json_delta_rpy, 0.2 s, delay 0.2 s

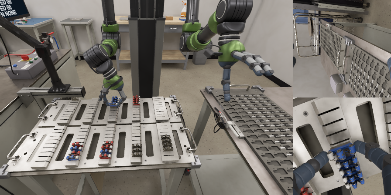R 443 -192 70, 0 -11 -99, -24 -96 11, 58, tips 0 -27 146, 12 24 150, -12 74 147. L 671 221 303, 88 0 -47, -47 0 -88, 126, tips 0 75 145, 12 -74 147, -12 -74 147. Base. Camera 987 -71 512, -79 6 -61, 6 100 2

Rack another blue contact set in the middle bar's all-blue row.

{"right": {"position": {"x": 0.0, "y": 0.5, "z": -3.4}, "rotation": {"roll": 0.0, "pitch": 0.0, "yaw": -0.2}, "grip": 0.43}}
